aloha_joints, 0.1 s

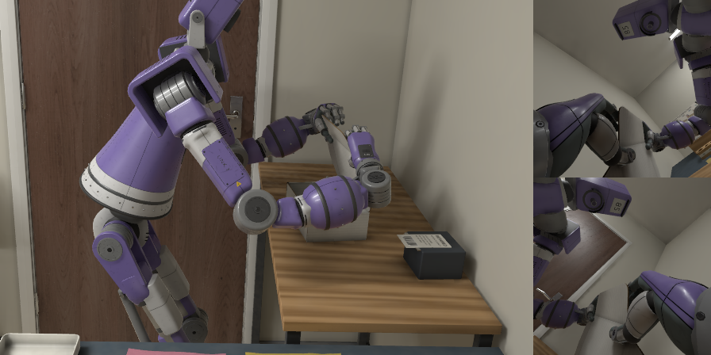R joints 55 24 -22 79 137 -77 -85, 475 -27 246, -5 94 -34, -13 34 93, 42, tips 15 18 125, 21 75 126, 4 75 125, -12 76 121. L joints 35 15 15 98 118 -86 -69, 441 136 246, 22 -92 -34, 1 35 -94, 42, tips 16 -18 124, 21 -75 125, 4 -75 126, -13 -76 122. Torso joints 475. Base. Camera 222 -1705 748, 2 94 -33, 100 0 6
[0.618, 0.266, 0.270, 1.714, 2.067, -1.499, -1.200, 0.44, 0.016, -0.018, 0.124, 0.021, -0.075, 0.125, 0.004, -0.075, 0.126, -0.013, -0.076, 0.122, 0.952, 0.412, -0.388, 1.386, 2.385, -1.350, -1.477, 0.44, 0.015, 0.018, 0.125, 0.021, 0.075, 0.126, 0.004, 0.075, 0.125, -0.012, 0.076, 0.121, 0.475, 0.000, 0.000, 0.000]

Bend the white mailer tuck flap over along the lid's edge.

[0.673, 0.280, 0.243, 1.638, 2.093, -1.552, -1.205, 0.43, 0.015, -0.018, 0.125, 0.021, -0.075, 0.125, 0.004, -0.075, 0.126, -0.013, -0.076, 0.122, 0.933, 0.423, -0.381, 1.417, 2.387, -1.344, -1.470, 0.44, 0.014, 0.018, 0.125, 0.020, 0.075, 0.126, 0.004, 0.075, 0.125, -0.012, 0.076, 0.121, 0.475, 0.000, 0.000, 0.000]
